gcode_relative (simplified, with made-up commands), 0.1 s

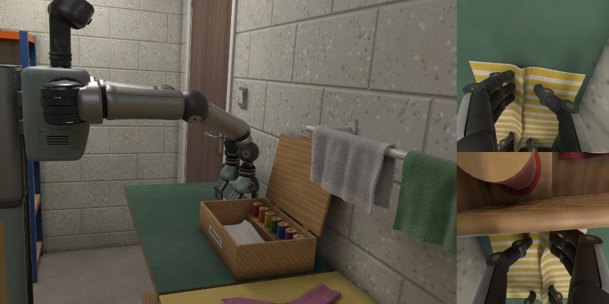R 674 -85 19, 1 0 -100, -100 1 -1, 31, tips 0 -10 145, 23 39 147, 0 38 147, -23 38 147. L 679 83 19, 1 -1 -100, 100 0 1, 30, tips 0 10 145, 23 -39 146, 0 -37 147, -23 -39 147. Base. Camera 119 -1350 527, 34 92 -20, 94 -34 6

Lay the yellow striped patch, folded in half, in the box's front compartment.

T1 G91 G1 X0.0 Y0.0 Z0.0 A0.0 B0.0 C0.0 S28.5
T2 G91 G1 X0.0 Y0.0 Z0.0 A0.0 B0.0 C0.0 S28.8
